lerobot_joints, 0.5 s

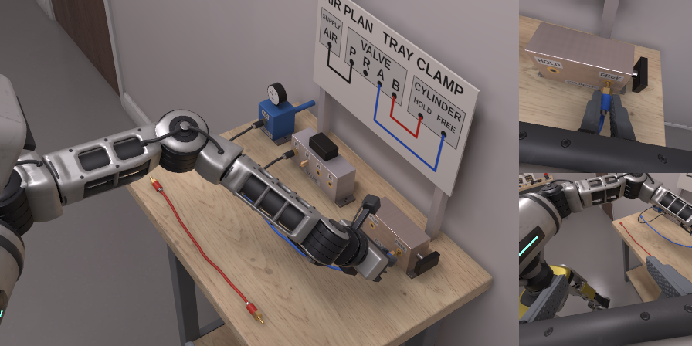R joints 59 33 -24 116 -58 89 -30, 312 -50 333, -31 84 -45, 93 37 5, 110. L joints 88 38 -112 68 -134 58 90, 663 365 54, 59 43 -69, 59 -81 0, 13. Torso joints 412. Base. Camera 472 -478 1079, -4 72 -70, 100 5 0
{"right_j1.pos": 59.3, "right_j2.pos": 32.6, "right_j3.pos": -24.4, "right_j4.pos": 115.8, "right_j5.pos": -58.0, "right_j6.pos": 88.7, "right_j7.pos": -29.8, "right_grip.pos": 100, "left_j1.pos": 88.5, "left_j2.pos": 37.6, "left_j3.pos": -112.1, "left_j4.pos": 68.0, "left_j5.pos": -133.6, "left_j6.pos": 57.7, "left_j7.pos": 90.3, "left_grip.pos": 12, "t1.pos": 412.0, "forward.pos": 0.0, "left.pos": 0.0, "turn_left.pos": 0.0}

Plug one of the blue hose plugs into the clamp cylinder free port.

{"right_j1.pos": 59.3, "right_j2.pos": 32.5, "right_j3.pos": -24.5, "right_j4.pos": 115.7, "right_j5.pos": -58.1, "right_j6.pos": 88.7, "right_j7.pos": -29.8, "right_grip.pos": 100, "left_j1.pos": 87.9, "left_j2.pos": 36.7, "left_j3.pos": -111.7, "left_j4.pos": 64.7, "left_j5.pos": -132.7, "left_j6.pos": 56.1, "left_j7.pos": 88.3, "left_grip.pos": 0, "t1.pos": 412.0, "forward.pos": -0.1, "left.pos": -0.1, "turn_left.pos": 0.0}
